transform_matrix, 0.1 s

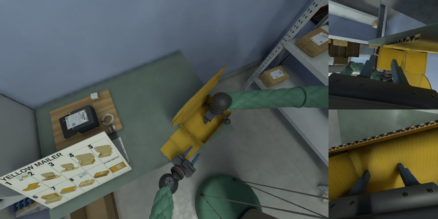R 597 -186 815, 0 0 -100, -7 100 0, 70. L 520 30 842, 10 -95 -30, 99 7 9, 40. Base. Camera 527 198 1655, 31 -24 -92, -66 -75 -3
right matrix: -0.998 -0.070 0.000 0.597 -0.070 0.998 0.000 -0.186 0.000 0.000 -1.000 0.815; gripper: 0.070
left matrix: 0.059 0.994 0.097 0.520 0.302 0.074 -0.950 0.030 -0.951 0.085 -0.296 0.842; gripper: 0.040
base: 0.000 0.000 0.000

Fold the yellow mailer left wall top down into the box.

right matrix: -0.998 -0.069 -0.002 0.596 -0.069 0.998 0.000 -0.186 0.002 0.000 -1.000 0.805
left matrix: 0.058 0.994 0.096 0.521 0.309 0.074 -0.948 0.036 -0.949 0.085 -0.303 0.843
